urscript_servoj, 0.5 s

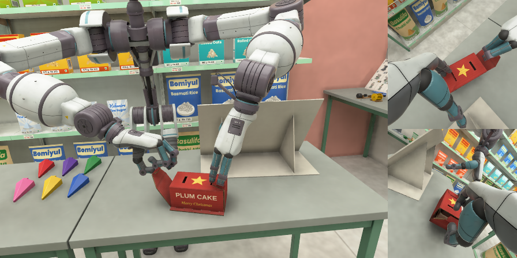R joints 101 35 -109 104 83 -13 -7, 638 97 95, 9 31 -95, 26 91 32, 22, tips 24 29 132, 25 88 135, 9 54 93. L joints 117 55 -116 94 108 -59 15, 657 280 138, -57 -7 -82, -77 38 51, 119, tips 21 14 152, 30 -130 153, 6 -130 154. Torso joints 502. Base. Camera 1286 174 463, -94 4 -34, 7 100 -6
servoj([1.7643, 0.6171, -1.9018, 1.8150, 1.4400, -0.2274, -0.1199]) # right
rq_move(208) # right
set_thumb([0.024, 0.029, 0.132]) # right
set_index([0.025, 0.088, 0.135]) # right
set_middle([0.009, 0.054, 0.093]) # right
servoj([2.0339, 0.9545, -2.0309, 1.6354, 1.8770, -1.0329, 0.2678]) # left
rq_move(0) # left
set_thumb([0.021, 0.014, 0.152]) # left
set_index([0.030, -0.130, 0.153]) # left
set_middle([0.006, -0.130, 0.154]) # left
set_torso([0.502])
set_base([0.000, 0.000, 0.0000])

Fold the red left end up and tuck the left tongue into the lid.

servoj([1.7749, 0.5367, -1.8685, 1.7704, 1.3730, -0.3077, -0.0151]) # right
rq_move(210) # right
set_thumb([0.025, 0.030, 0.133]) # right
servoj([2.0248, 0.9426, -2.0322, 1.6162, 1.8961, -1.0517, 0.2563]) # left
set_middle([0.005, -0.139, 0.154]) # left
set_base([0.000, 0.000, 0.0004])
